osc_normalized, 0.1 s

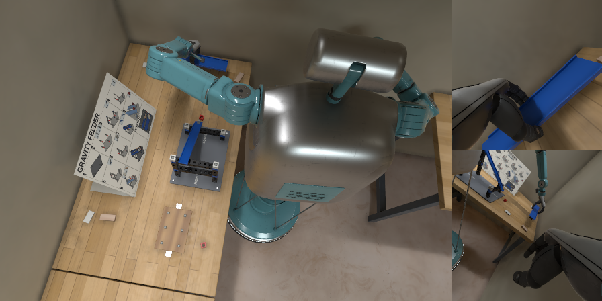R 411 -139 210, 0 0 -100, 25 97 0, 21, tips 15 22 125, 15 73 125, 6 43 74. L 518 443 91, 0 0 -100, -99 15 0, 54, tips 15 -12 124, 21 -80 125, 4 -81 125. Base. Camera -393 281 1282, 36 -2 -93, 8 -100 5

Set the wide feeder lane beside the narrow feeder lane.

[0.000, 0.000, 0.000, 0.000, 0.000, 0.000, 0.54, 0.000, 0.000, 0.000, 0.000, 0.000, 0.000, 0.000, 0.000, 0.000, -0.009, 0.002, 0.024, 0.000, 0.000, 0.000, 0.20, 0.000, 0.000, 0.000, 0.000, 0.000, 0.000, 0.000, 0.000, 0.000, 0.000, 0.000, 0.000]
